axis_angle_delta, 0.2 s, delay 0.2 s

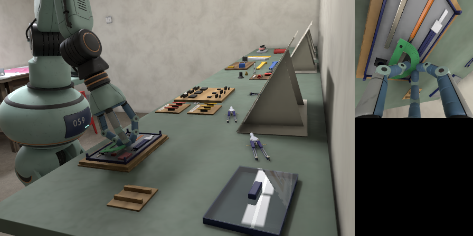R 425 -274 45, 36 2 -93, 93 -1 36, 11, tips 0 -17 146, 10 8 144, -8 8 144. Base. Camera 843 -912 316, -38 88 -28, 92 37 -7

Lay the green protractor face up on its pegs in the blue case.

position: 0.0 0.1 -0.4; rotation: -0.77 0.64 0.00 0.7; gripper: 0.0; thumb: 0.0 0.9 -0.4; index: -0.4 -0.5 -0.3; middle: 0.5 -0.7 -0.4
base: 0.0 0.0 0.0
